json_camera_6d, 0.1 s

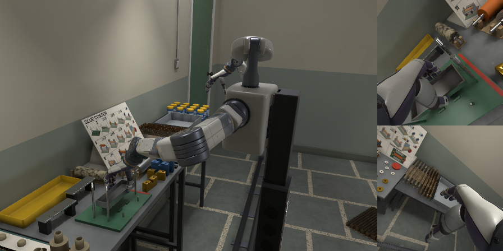R 165 -203 1848, -4 95 30, -91 -15 38, 96, tips 15 -12 123, 21 106 124, 4 106 125, -13 107 122, -28 104 102. L -272 250 1247, -4 96 27, 90 16 -41, 54, tips 15 -16 124, 21 -86 125, 4 -84 125, -12 -83 122, -28 -79 109. Base. Camera 701, 4 -95 -30
{"right": {"position": [0.165, -0.203, 1.848], "rotation": [-0.404, 0.263, -0.876, -0.914, -0.153, 0.375], "gripper": 0.096, "thumb": [0.015, -0.012, 0.123], "index": [0.021, 0.106, 0.124], "middle": [0.004, 0.106, 0.125], "ring": [-0.013, 0.107, 0.122], "little": [-0.028, 0.104, 0.102]}, "left": {"position": [-0.272, 0.250, 1.247], "rotation": [0.440, -0.227, 0.869, 0.897, 0.158, -0.413], "gripper": 0.054, "thumb": [0.015, -0.016, 0.124], "index": [0.021, -0.086, 0.125], "middle": [0.004, -0.084, 0.125], "ring": [-0.012, -0.083, 0.122], "little": [-0.028, -0.079, 0.109]}, "base": [0.000, 0.000, 0.000]}

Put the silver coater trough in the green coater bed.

{"right": {"position": [0.165, -0.203, 1.848], "rotation": [-0.404, 0.263, -0.876, -0.914, -0.153, 0.375], "gripper": 0.096, "thumb": [0.015, -0.012, 0.123], "index": [0.021, 0.106, 0.124], "middle": [0.004, 0.106, 0.125], "ring": [-0.013, 0.107, 0.122], "little": [-0.028, 0.104, 0.102]}, "left": {"position": [-0.272, 0.266, 1.251], "rotation": [0.439, -0.224, 0.870, 0.897, 0.160, -0.412], "gripper": 0.040, "thumb": [0.016, -0.046, 0.116], "index": [0.021, -0.065, 0.123], "middle": [0.004, -0.075, 0.124], "ring": [-0.012, -0.079, 0.121], "little": [-0.028, -0.079, 0.109]}, "base": [0.000, 0.000, 0.000]}
